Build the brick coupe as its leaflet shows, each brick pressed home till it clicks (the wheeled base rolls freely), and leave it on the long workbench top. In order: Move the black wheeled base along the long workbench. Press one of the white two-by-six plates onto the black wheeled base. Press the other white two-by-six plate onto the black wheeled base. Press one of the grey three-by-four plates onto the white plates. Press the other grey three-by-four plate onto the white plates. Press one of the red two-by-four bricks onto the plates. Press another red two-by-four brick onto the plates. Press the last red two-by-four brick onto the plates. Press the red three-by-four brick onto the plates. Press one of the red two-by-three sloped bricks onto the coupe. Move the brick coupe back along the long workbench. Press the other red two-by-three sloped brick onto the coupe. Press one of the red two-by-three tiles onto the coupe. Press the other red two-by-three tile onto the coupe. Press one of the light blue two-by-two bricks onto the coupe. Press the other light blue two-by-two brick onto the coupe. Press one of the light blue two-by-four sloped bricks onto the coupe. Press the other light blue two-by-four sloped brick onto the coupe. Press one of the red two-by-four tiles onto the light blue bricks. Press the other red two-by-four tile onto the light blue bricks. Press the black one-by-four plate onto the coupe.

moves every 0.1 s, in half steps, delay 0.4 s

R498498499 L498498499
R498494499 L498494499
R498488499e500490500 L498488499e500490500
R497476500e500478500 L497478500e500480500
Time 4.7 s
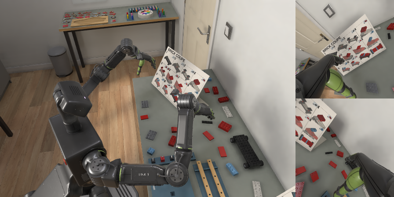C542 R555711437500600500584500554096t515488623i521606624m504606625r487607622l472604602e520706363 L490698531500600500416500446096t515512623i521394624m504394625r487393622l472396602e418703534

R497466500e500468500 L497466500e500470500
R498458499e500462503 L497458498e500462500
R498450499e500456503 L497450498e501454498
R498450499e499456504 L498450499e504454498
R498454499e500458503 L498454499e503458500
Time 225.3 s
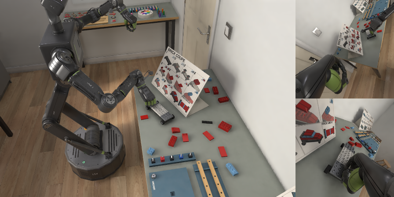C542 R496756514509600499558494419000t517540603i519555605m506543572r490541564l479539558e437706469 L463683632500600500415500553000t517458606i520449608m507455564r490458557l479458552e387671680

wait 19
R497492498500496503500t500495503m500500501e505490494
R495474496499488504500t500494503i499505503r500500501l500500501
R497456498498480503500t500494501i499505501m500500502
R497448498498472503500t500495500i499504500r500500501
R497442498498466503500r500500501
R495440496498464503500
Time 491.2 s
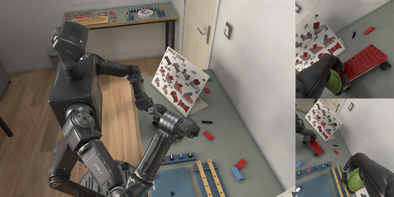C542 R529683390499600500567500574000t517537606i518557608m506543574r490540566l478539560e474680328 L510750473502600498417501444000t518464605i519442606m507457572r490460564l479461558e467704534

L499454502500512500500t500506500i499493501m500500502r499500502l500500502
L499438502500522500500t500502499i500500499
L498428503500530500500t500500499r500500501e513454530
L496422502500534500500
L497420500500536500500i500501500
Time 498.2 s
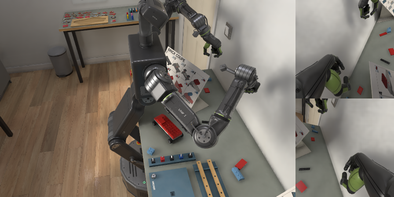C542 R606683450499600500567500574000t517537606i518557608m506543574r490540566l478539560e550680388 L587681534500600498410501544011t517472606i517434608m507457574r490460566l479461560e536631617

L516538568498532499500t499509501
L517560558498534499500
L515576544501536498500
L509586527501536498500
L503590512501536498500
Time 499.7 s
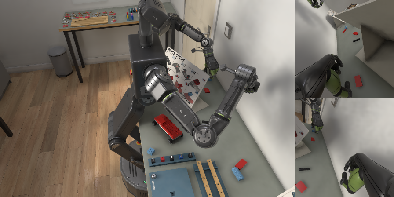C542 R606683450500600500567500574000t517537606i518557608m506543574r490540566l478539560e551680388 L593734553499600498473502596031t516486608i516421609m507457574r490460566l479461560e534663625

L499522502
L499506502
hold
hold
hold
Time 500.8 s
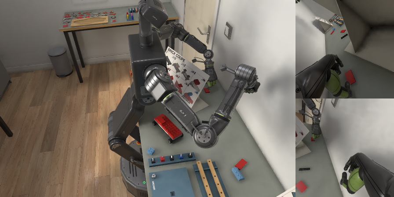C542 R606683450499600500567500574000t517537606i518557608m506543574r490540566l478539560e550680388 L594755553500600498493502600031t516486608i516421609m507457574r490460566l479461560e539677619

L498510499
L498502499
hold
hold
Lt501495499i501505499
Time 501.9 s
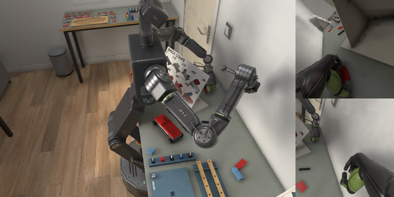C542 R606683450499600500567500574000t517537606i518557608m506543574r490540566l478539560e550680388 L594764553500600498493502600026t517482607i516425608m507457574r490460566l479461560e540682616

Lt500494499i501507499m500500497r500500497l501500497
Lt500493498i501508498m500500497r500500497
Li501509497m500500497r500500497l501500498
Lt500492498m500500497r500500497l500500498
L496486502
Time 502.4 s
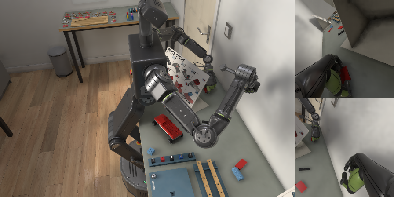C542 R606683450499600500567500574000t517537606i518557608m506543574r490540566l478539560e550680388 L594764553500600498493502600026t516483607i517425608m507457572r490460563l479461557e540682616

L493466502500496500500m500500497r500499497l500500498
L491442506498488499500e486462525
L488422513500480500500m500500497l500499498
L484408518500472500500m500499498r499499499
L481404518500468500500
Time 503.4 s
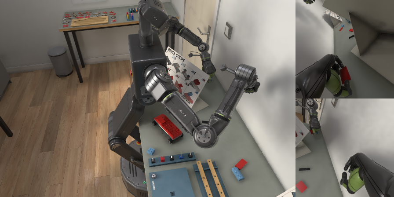C542 R606683450499600500567500574000t517537606i518557608m506543574r490540566l478539560e550680388 L590739557501600498470502595026t517482607i516425608m507456564r490459557l478459552e531668626

L477402517499468502500
L477404517500468503500
L477404517500468503500
L477404517500468500500
L475408516500470500500e469476504
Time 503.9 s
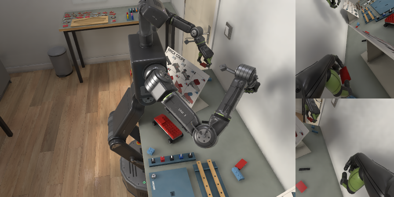C542 R606683450499600500567500574000t517537606i518557608m506543574r490540566l478539560e550680388 L584712562502600498442503581027t517482607i516425608m507455563r490458556l478459551e517656633

L478424516500476500500e480480500
L483444512500482503500e486484502
L490466507500488503500
L496486502
L497496500500500500500
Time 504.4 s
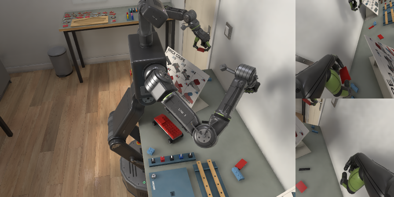C542 R606683451499600500567500574000t517537606i518557608m506543574r490540566l478539560e551680388 L578687567502600499421503561027t517482607i516425608m507455563r490458556l478458551e506650636

hold
hold
B498499499
B493494494
B485488487
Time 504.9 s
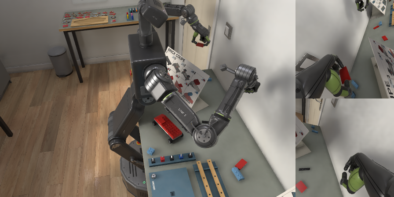C542 R606683451499600500567500574000t517537606i518557608m506543574r490540566l478539560e551680388 L577681569501600499416502555027t517482607i516425608m507455563r490458556l478458551e504648636

B476483481
B468478476
B461472470
B456469466
B452466463
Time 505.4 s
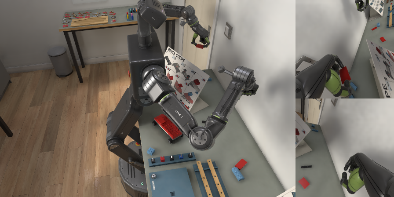C542 R602683445499600500569501572000t517537606i518557608m506543574r490540566l478539560e545680384 L575682563501600498418502557027t517482607i516425608m507455563r490458556l478458551e503648633

B448464460
B446463458
B445463457
B446463458
L499498502 B448464460
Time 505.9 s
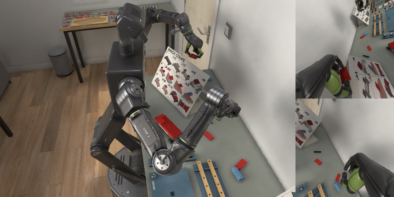C542 R571683411499600500578500563000t517537606i518557608m506543574r490540566l478539560e511680361 L559681532501600499426502567027t517482607i516425608m507455563r490458556l478458551e498648613

B451466462
B456469466
B462473470
B468477475
B475482481
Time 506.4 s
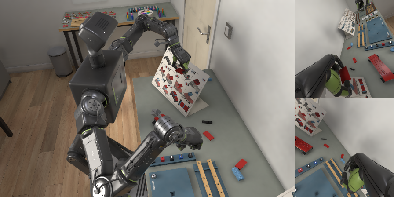C542 R527683376500600501587500549000t517537606i518557608m506543574r490540566l478539560e460680336 L535681497501600499437502578027t517482607i516425608m507455563r490458556l478458551e488648587

B483488487
B492494493
hold
hold
hold
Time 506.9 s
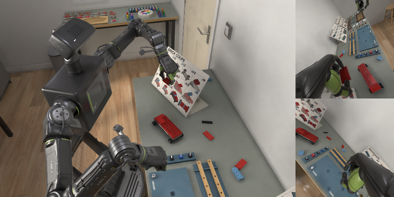C542 R497683358500600501591500541000t517537606i518557608m506543574r490540566l478539560e424680324 L517681478501600499445502584027t517482607i516425608m507455563r490458556l478458551e479648570

hold
hold
hold
hold
hold
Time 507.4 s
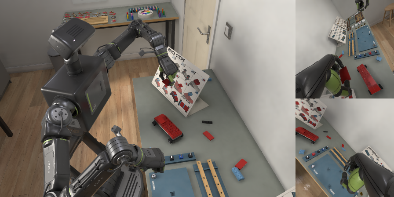C542 R497683357499600500592500540000t517537606i518557608m506543574r490540566l478539560e420680323 L518682477500600498446502584027t517482607i516425608m507455563r490458556l478458551e478648568

hold
L499502502
L496520502
L494542501
L494566501
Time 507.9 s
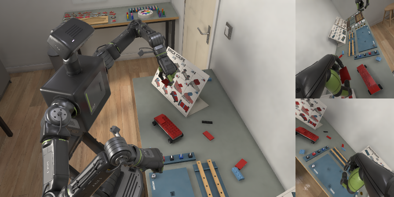C542 R496683357500600500592500540000t517537606i518557608m506543574r490540566l478539560e420680323 L517681477501600498446502584027t517482607i516425608m507455563r490458556l478458551e478648568

L496582502
L499592502
L499598502
L499600502
L498602503e508520496
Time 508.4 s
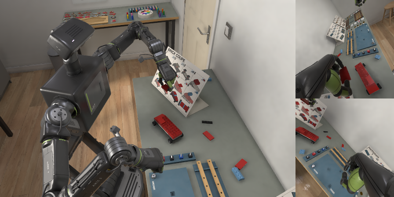C542 R496683357500600500592500540000t517537606i518557608m506543574r490540566l478539560e420680323 L516693477501600498446502584027t517482607i516425608m507455563r490458556l478458551e477650569

L498602503e513518492
L498600503e515522486
L499594502e520528483
L497584500e519528484
L497568500e516526485
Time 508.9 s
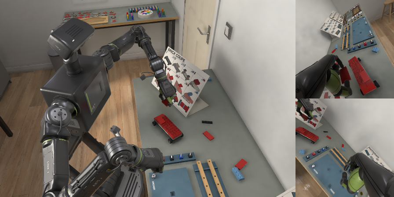C542 R496683357500600500592500540000t517537606i518557608m506543574r490540566l478539560e420680323 L517721477500600498446501584027t517482607i516425608m507455563r490458556l478458551e478657569

L496550502e512520487
L497524500
hold
L499498502
hold
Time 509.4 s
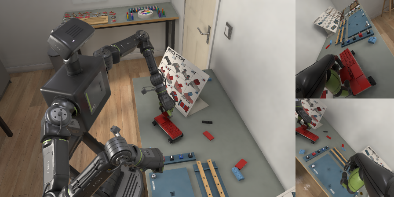C542 R496683357500600500592500540000t517537606i518557608m506543574r490540566l478539560e420680323 L517744477500600498446502584027t517482607i516425608m507455563r490458556l478458551e483664565

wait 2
L498502496
L498506493
hold
L500500500
hold
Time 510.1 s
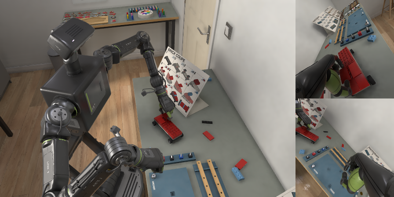C542 R496683357500600500592500540000t517537606i518557608m506543574r490540566l478539560e420680323 L516746477501600498446502584027t517482607i516425608m507455563r490458556l478459551e483665565

hold
hold
hold
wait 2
L497498500
L496500499
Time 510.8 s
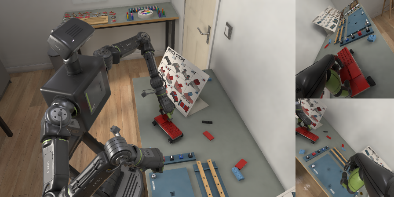C542 R496683357500600500592500540000t517537606i518557608m506543574r490540566l478539560e420680323 L517747477501600498446502584027t517482607i516425608m507455563r490458556l478458551e484666564

L496500499
hold
L497498500
L497500500
hold
L497502500
hold
L497502500
hold
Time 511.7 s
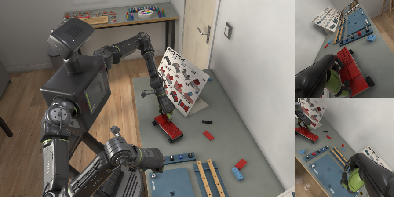C542 R496683357500600500592500540000t517537606i518557608m506543574r490540566l478539560e420680323 L516748476501600498446502584027t517482607i516425608m507455563r490458556l478458551e484666564

L497502500
L497502500
L497504500
L497498500
hold
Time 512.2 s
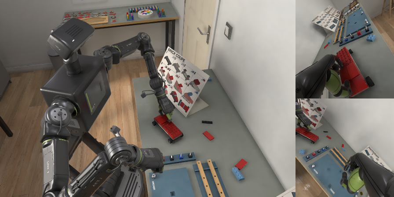C542 R496683357500600500592500540000t517537606i518557608m506543574r490540566l478539560e420680323 L516749476501600498446502584027t517482607i516425608m507455563r490458556l478458551e485667564

hold
hold
hold
hold
Lt501496499i501505498
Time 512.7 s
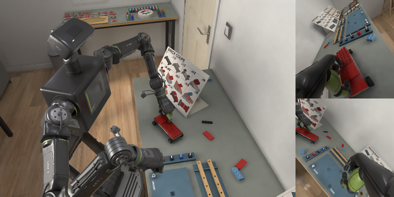C542 R496683357500600500592500540000t517537606i518557608m506543574r490540566l478539560e420680323 L516749476501600498446502584027t516482607i516425608m507455563r490458556l478458551e485667564

Lt501500500i500501500
Lt499502500i500498500
Lt499503501i500497500
Lt500502500m500500501r500500501l500500501
Lm500501505r500500503l500500503
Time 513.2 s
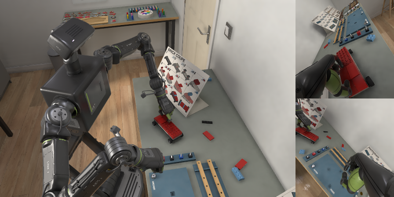C542 R496683357500600500592500540000t517537606i518557608m506543574r490540566l478539560e420680323 L516749476501600498446502584027t516482607i516425608m507455563r490458556l478459551e485667564

L497494500t500499499m500501506r500501503l500501503
L499490502m500500506r500502507l501502505
L500490500m500500506r500501505l500501503
Lm500501505l500500502
Lr500500502l500500502
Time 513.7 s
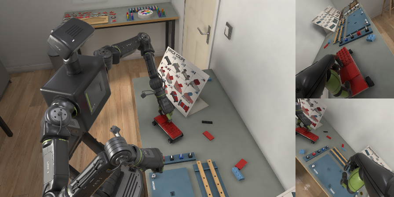C542 R496683357500600500592500540000t517537606i518557608m506543574r490540566l478539560e420680323 L516749476501600498446502584031t516485607i516422608m507455565r490458557l478459552e485667564

Lr500500502
hold
Lr500500501l501500501
Lt500495500i500506500l501501501
Lt501488500i501512500
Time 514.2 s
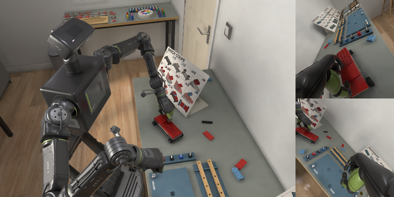C542 R496683357500600500592500540000t517537606i518557608m506543574r490540566l478539560e420680323 L516747476501600498446502584029t516484607i516422608m507457574r490460565l478460558e484666564

Li501512500
Lt502492500i501505500
Li501505500
Lt500497500
Lt499504499i500504499
Lt500494496i502511495m500500498r500500498l500499498
Lt500498499i500502499m499500500r500500501l500500501
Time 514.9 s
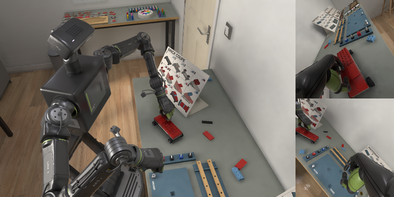C542 R496683357500600500592500540000t517537606i518557608m506543574r490540566l478539560e420680323 L516747476501600498446502584011t517472607i517434608m507457574r490460566l479461559e484666564

Lt501492497i501506497m500500499r500500499l500500499
L499498502t500500501i499495502m500499502r500500501l500500501
L502498504i499495502
L504498505503500502500t500503502m500500501
L502498504
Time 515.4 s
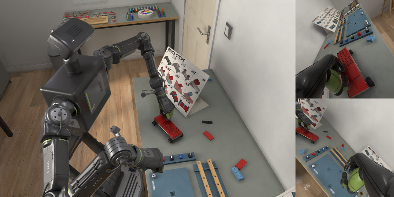C542 R496683357500600500592500540000t517537606i518557608m506543574r490540566l478539560e420680323 L516747476501600498446502584002t517467605i519444605m506457573r490460565l479461558e484666564

hold
hold
hold
hold
L500500500
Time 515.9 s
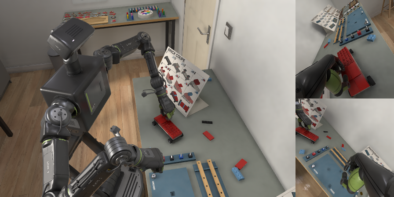C542 R496683357500600500592500540000t517537606i518557608m506543574r490540566l478539560e420680323 L516747477500600500446500584005t518468606i518438607m507457574r490460566l479461559e485666563

L499506502
L497510500
L497510500
L497512500
L498514503t500500501i500500501
L496518505
L496522505t500499500i500501500
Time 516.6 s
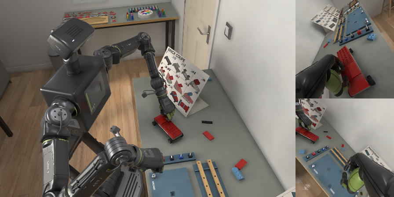C542 R496683357500600500592500540000t517537606i518557608m506543574r490540566l478539560e420680323 L517749477500600499446500584005t518468606i518438607m507457574r490460566l479461559e485666563

L496524505t500497499i500503499m500500498r500500498l500500498
L495526506t501494499i501505499m500500497r500500497l501500497
L495528506m500500497r500500497
L492532507m500500497r500500497l501499497
L499500502500500500500t500500502m500500497r500500497
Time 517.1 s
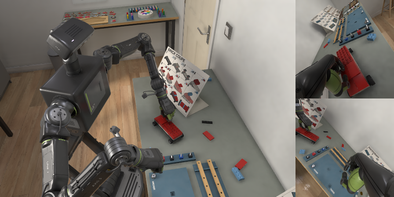C542 R496683357500600501592500540000t517537606i518557608m506543574r490540566l478539560e420680323 L517750476500600499446501584004t517467605i518439606m507457574r490460566l479461559e485667563

L500498503t500502503i499499504m500500497r500500497l500500498
Lm500500497r500500497l500500498
L496502502t500501501m500500497l500500498
Lm500500497r500499497l500499498
Li500499501m500500497l500499498
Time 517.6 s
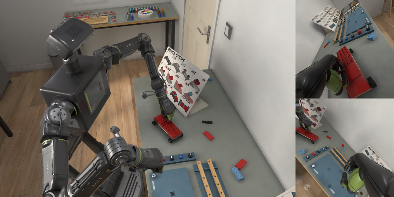C542 R496683357500600500592500540000t517537606i518557608m506543574r490540566l478539560e420680323 L518750476501600498446502584000t518461603i519444605m507457569r490460561l479460555e485668563

Lt500501501m500499498
L496496502t500502501i499498502m500499500
L496482502t500505502i499495502m500500504r500501502l500501501
L497468500t500508502i499492502m500501509r500501506l501502506
L497462500t500508503i499493501m499500509l500501505
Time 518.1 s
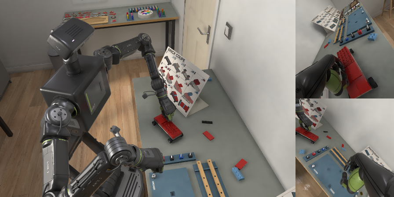C542 R496683357500600500592500540000t517537606i518557608m506543574r490540566l478539560e420680323 L518750476501600498446502584000t518462604i519444605m507457564r490459557l479459552e485668563

L497470500t500505501l500501503
Lr500500502l500500502
L500496500m500500501r500500502
Ll500500502
Lr500500502l500500502
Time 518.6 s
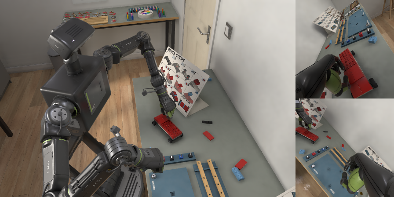C542 R496683357500600500592500540000t517537606i518557608m506543574r490540566l478539560e420680323 L517744476501600498446502584009t518470607i518435608m506457573r491460562l479461556e484665564

hold
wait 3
L498498499t500501501i500499502m500500501
Lt500507509i499491511m500499512
L497498500t501521517i500477517m499487534
Lt500532515i503467513m499456546
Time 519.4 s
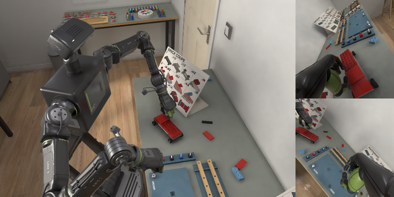C542 R496683357500600500592500540000t517537606i518557608m506543574r490540566l478539560e420680323 L518743476501600498446502584011t518471607i518434608m506456574r491460566l478461559e484665564

Lt498531506i506473504m501443535
Lt497518500i506489500m501454514
Lt498509498i504496498m501477501
Lt499503499i502497499
hold
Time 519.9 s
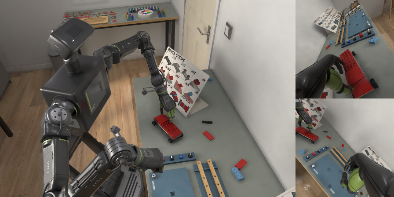C542 R496683357500600500592500540000t517537606i518557608m506543574r490540566l478539560e420680323 L517743476501600498446502584068t518499625i519402626m505429620r491460566l478461559e484665564

hold
L491484488500496500500t500490501i500508501m500507500
L483470472500490500500t500483501i500515501m500513500
L473472449500484500500t500484501i500513500m500513500
L463480429500480500500t499487500i500511500m500512500
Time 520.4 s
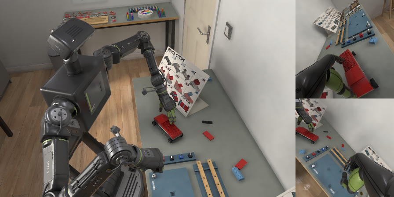C542 R496683357500600500592500540000t517537606i518557608m506543574r490540566l478539560e420680323 L517743476501600498446502584096t515512623i524394624m506394625r491460566l478461559e484665564

L457486417503480500500i500512500m500512500e566524430
L457492415503478500500t500493500i500511500m500512500
L455496413500478500500t500495500i500505500m500505500
L452500414500478500500t500496500i500502500m500504500
L454506415500478500500t500497500i500503500e546546377
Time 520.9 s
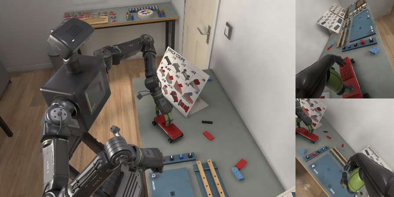C542 R496683357500600500592500540000t517537606i518557608m506543574r490540566l478539560e420680323 L511738463500600499436501576065t515492624i524413625m506411625r491460566l479461559e490668558

L456512416500478500500t501487499i499508499m500507499r499499498l500500498e533544370
L458522426502478501500t500495500i500503500m500502500r499500500l501500500e515550381
L466532439500482500500t500503500i500497500m500499500r500500501e499548402
L478536466500488500500l500500501
L490536490
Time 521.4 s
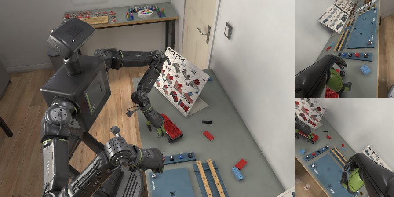C542 R496683357500600500592500540000t517537606i518557608m506543574r490540566l478539560e420680323 L499738439500600499421501561047t515485624i524423625m506421625r491460566l478461559e506679529

L497522500
hold
L498498503
hold
hold
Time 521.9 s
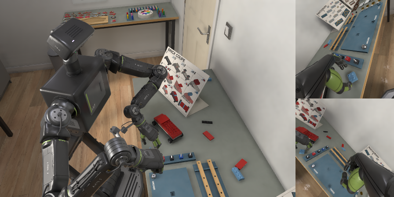C542 R496683357500600501592500540000t517537606i518557608m506543574r490540566l478539560e420680323 L493747427500600500414499551048t515485624i524422625m506422625r490460566l478461559e507690509

hold
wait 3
L500498503
hold
hold
L499498504
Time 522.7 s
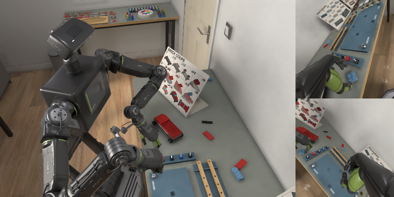C542 R496683357500600501592500540000t517537606i518557608m506543574r490540566l478539560e420680323 L493747428500600500414500552048t515485624i524421625m506422625r490460566l478461560e507690509

hold
L499502502
L500514503500502500500
L499528504500506500500
L499538504
L498540503498502499500e493514502
L498534503
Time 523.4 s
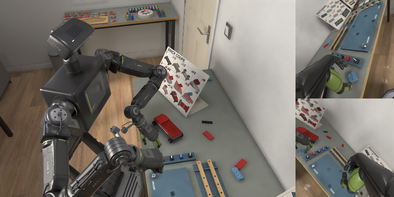C542 R496683357500600501592500540000t517537606i518557608m506543574r490540566l478539560e420680323 L493748428500600500414500552048t515485624i524421625m506422625r490460566l478461560e507690509

L499526502
L499514502
hold
hold
Lt500494500i500505500m500504500
